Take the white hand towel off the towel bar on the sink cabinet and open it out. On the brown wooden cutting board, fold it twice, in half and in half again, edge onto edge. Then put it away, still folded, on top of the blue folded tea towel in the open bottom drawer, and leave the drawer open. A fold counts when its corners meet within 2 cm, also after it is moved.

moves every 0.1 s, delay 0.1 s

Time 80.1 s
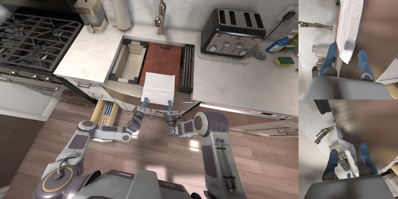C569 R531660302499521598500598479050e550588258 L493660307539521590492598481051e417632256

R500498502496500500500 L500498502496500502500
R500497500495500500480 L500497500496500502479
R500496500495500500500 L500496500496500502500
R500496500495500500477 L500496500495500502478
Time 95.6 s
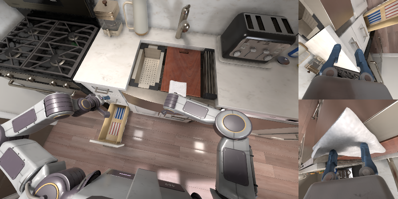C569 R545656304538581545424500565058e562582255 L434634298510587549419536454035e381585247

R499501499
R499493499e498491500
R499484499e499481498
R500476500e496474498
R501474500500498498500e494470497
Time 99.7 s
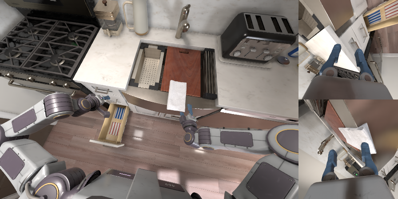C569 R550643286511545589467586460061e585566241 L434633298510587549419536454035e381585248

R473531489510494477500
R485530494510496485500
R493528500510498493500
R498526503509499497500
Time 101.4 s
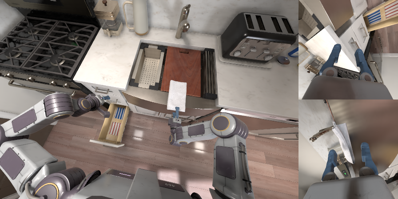C569 R542660291516524596496597476061e566589255 L434633298510587549419536454035e381585248

R502499511498500500500
R500499506497500500472
R500497502496500501500
R500497501495500501474
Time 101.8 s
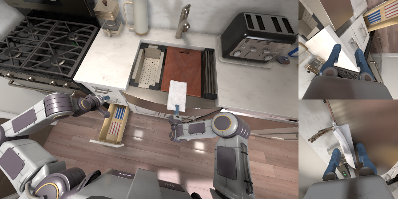C569 R543660294516525596496597475040e566587255 L434633298510587549419536454035e381585248

R500496500495500501500
R500496500495500501478
R500496500495500501500
R500497500495500501500
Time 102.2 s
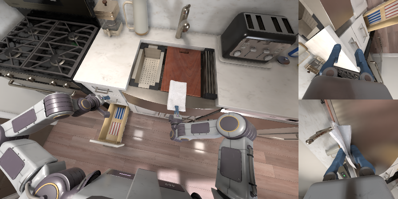C569 R543658294516531594495595470006e569585254 L434633298510587549419536454035e381585248

hold
hold
hold
R500499500
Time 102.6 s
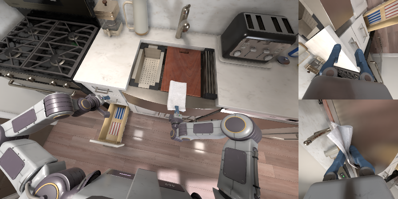C569 R543658294515534593494594466003e572584253 L434633298510587549419536454035e381585248

R500493500
R500485501
R501475502
R501466503
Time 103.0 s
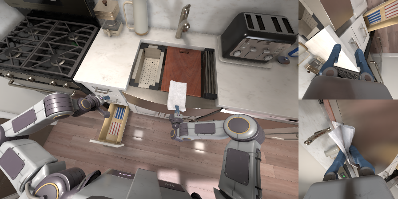C569 R543655294515534593494594466003e573583252 L434633298510587549419536454035e381585248

R501460504503499499500
R501455506506499499500
R501452508508500499500
R501450510509500499500
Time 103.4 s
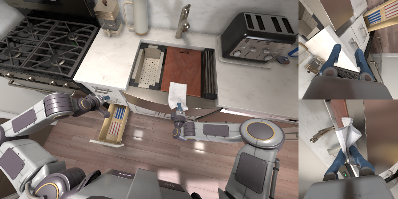C569 R543643296515532594495595469003e581579247 L434633298510587549419536454035e381585248

R502450510509500499500
R502450509509500498500
R501453507509500498500
R501455506509500498500
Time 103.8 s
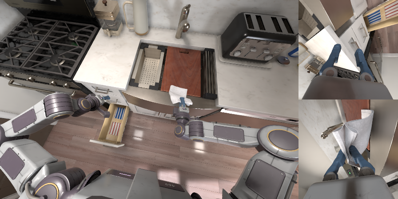C569 R543628298516523596496597477003e587576242 L434633298510587549419536454035e381585247

R501458504508500499500
R500459504508500499500
R500461503508500499500
R500465502508500499500
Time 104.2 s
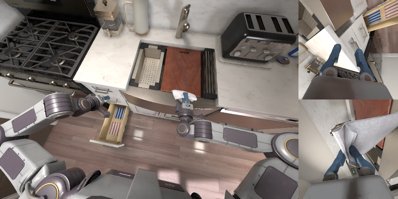C569 R544615300516515598498599485003e592575237 L434633298510587549419536454035e381585248

R500474501506500499500
hold
hold
hold
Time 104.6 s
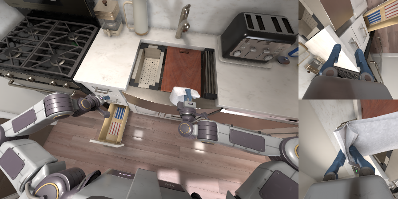C569 R544608300516509598499600491003e594574235 L434633298510587549419536454035e381585248

hold
hold
hold
hold
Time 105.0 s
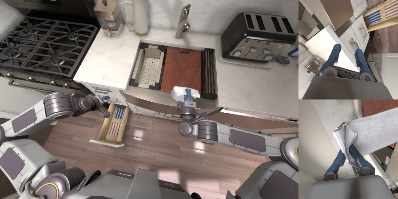C569 R544607300516509598499600491003e594574235 L434633298510587549419536454035e381585248

hold
hold
hold
hold
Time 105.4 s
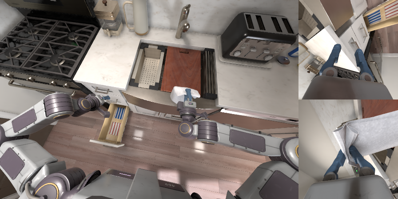C569 R544607300516509598499600491003e594574235 L434633298510587549419536454035e381585248

hold
hold
hold
hold
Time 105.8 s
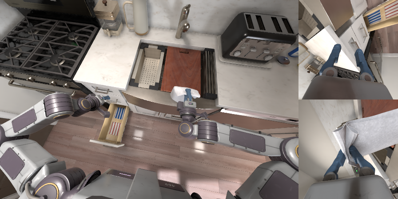C569 R544607300516509598499600491003e594574235 L434633298510587549419536454035e381585248

hold
hold
hold
hold
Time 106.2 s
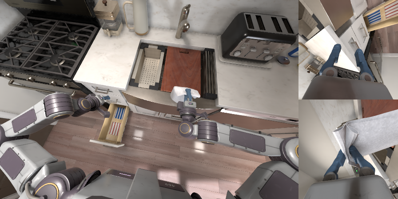C569 R544607300516509598499600491003e594574235 L434633298510587549419536454035e381585248

hold
hold
hold
hold
